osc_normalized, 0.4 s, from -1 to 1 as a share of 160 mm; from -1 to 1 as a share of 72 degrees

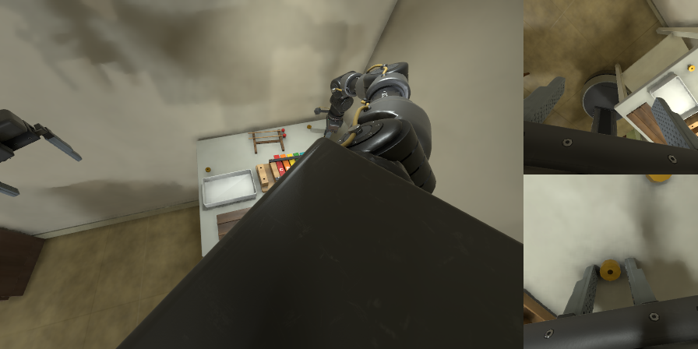R 282 -786 18, 0 0 -100, 52 -86 0, 36. L 590 101 373, 0 0 -100, 0 -100 0, 110. Base. Head -49 57. Camera 96 -53 689, 36 -41 -84, -75 -66 0

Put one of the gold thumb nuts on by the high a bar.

[0.002, -0.001, -0.008, 0.000, 0.000, 0.000, 0.34, 0.000, 0.000, 0.000, 0.000, 0.000, 0.000, -1.00, 0.000, 0.000, 0.000, 0.000, 0.000]
